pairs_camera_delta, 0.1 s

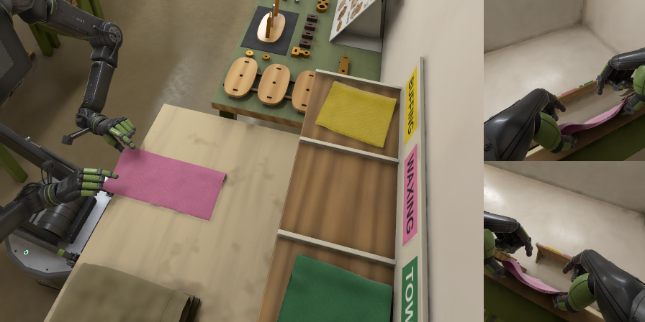R -356 57 1008, 92 8 38, 37 -50 -78, 29, tips 15 16 125, 15 77 126, 7 44 74, -10 40 66, -21 39 60. L -325 -31 1072, 72 70 -7, -34 43 84, 32, tips 15 -14 124, 15 -79 126, 7 -43 74, -10 -40 66, -21 -39 60. Base. Camera 896, 4 -57 -82

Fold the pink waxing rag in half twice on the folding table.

R: position x=+1 y=+2 z=+1 rotation rx=+0.7 ry=-3.5 rz=+1.8 grip=-1 thumb thumb_x=+0 thumb_y=+1 thumb_z=+0 index index_x=+0 index_y=-3 index_z=+0 middle middle_x=+0 middle_y=+0 middle_z=+0 ring ring_x=+0 ring_y=-1 ring_z=+0 little little_x=+0 little_y=+0 little_z=+0 | L: position x=+2 y=+1 z=+0 rotation rx=+1.4 ry=-2.6 rz=+2.5 grip=-4 thumb thumb_x=+0 thumb_y=-2 thumb_z=+0 index index_x=+0 index_y=+4 index_z=+0 middle middle_x=-1 middle_y=+0 middle_z=+0 ring ring_x=-1 ring_y=+0 ring_z=+0 little little_x=+0 little_y=+0 little_z=+0
